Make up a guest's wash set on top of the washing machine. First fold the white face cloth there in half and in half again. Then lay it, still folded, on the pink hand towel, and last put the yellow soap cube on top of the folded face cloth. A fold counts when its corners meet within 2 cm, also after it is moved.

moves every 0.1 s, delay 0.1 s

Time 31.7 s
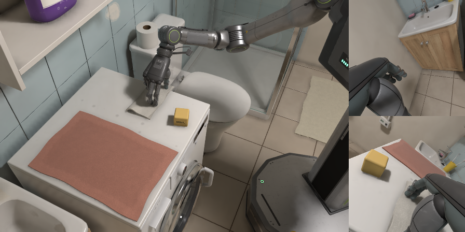C548 R490740494497600495457494410101t518495648i528613649m507613649r488548579l475546571e574710552 L562705283500600500594500533114t518513647i525376648m505376649r485375645l467377622e661691298

R499502497
R499502497
R500501497t501500500
R500498498500500500500t501503501m501500500
R500493499t500511503i500498500m500497500r500500499l500500499
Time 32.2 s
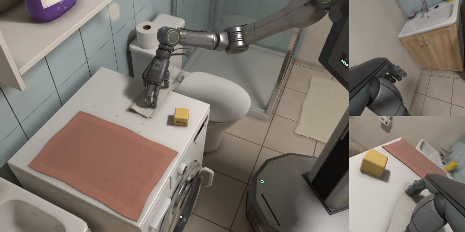C548 R489740492498600496456495410114t518485646i528618649m507617649r488548579l475546571e573710550 L562705283500600500594500533114t518513647i525376648m505376649r485375645l467377622e661691298

R500486499501500499500t500517504i500495501m500495500r500500496l501500497
R501482500t500516504i500495501m500494500
R501484500t500500499i500502500m500504500r500500501l500500501
hold
R501495501i500504499m500505500l500500502
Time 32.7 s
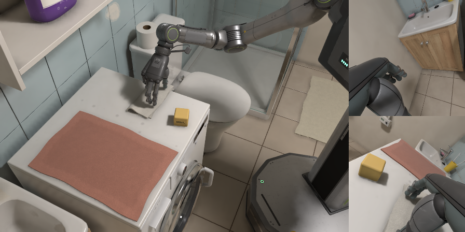C548 R489735492499600497456497410100t518498649i528616650m508615649r488548577l475546569e571708550 L562705283500600500594500533114t518513647i525376648m505376649r485375645l467377622e661691298

Rr500500501
hold
hold
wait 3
R504498510495500502500t500504500i500498500m500498500
R507497520490501505500t500508500i500494500m500495500
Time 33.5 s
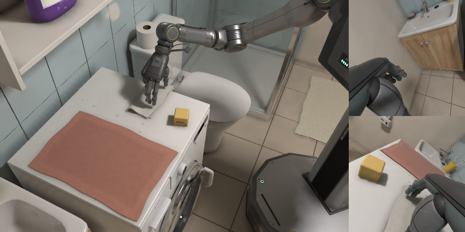C548 R489735492499600497456497410107t518493648i528618649m508618649r488548578l475546571e571708550 L562705283500600500594500533114t518513647i525376648m505376649r485375645l467377622e661691298

R512495535484501508500t500510500i500491500m500491500
R515494544479501511500t499510500i500490500m500490500
R517494550476502512500t499510500i500490500m500489500
R518494552474502513500t500511500i500490500m500489500
R517497549474502513500t500511500i500490500m500489500
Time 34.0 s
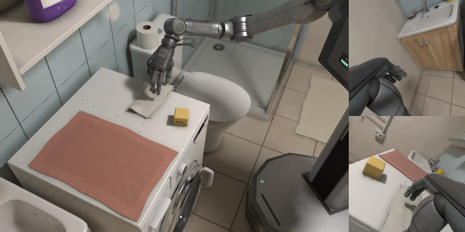C548 R493733504487596475458472414078t518509648i528604649m508604649r488548578l475546571e586705574 L562704284500600500594500533114t518513647i525376648m505376649r485375645l467377622e661691298

R515501544474502513500t500511500i500489500m500489500
R512507537474502513500t500500501i500499500m500499500
R510514530473502514500t500504500i500498500m500498500r500500499l500500499
R508521523472502514500t500499500i500497500m500497500r500500501l500500501
R506526518471502515500t500504500i500495500m500495500
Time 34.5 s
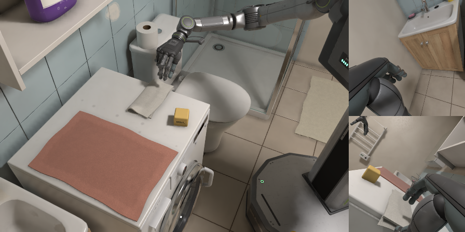C548 R497733517474581447463441428061t518517648i528595649m508596649r488548578l475546570e599705585 L562704283500600500594500533114t518513647i525376648m505376649r485375645l467377622e661691298

R505529514471501515500t500501500i500499500m500499500r500500501l500500501
R504529510471501516500t500508499i500497499m500497499r500500498l501500498
R502527505473501515500t500501500i500498500m500498500r500500499l501500500
R496519492479501512500t500502500m500498500l501500500
R491511480487501508500t500498500r500500501l500500501
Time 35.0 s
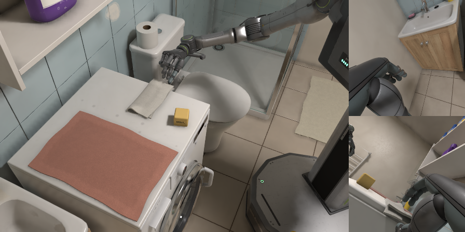C548 R498742521460550423477413456049t518524648i528590649m507590649r488548578l475546570e601715575 L562704284500600500594500533114t518513647i525376648m505376649r485375645l467377622e661691298

R488503474t500499500
R489499475
R493498484499500500500
hold
hold
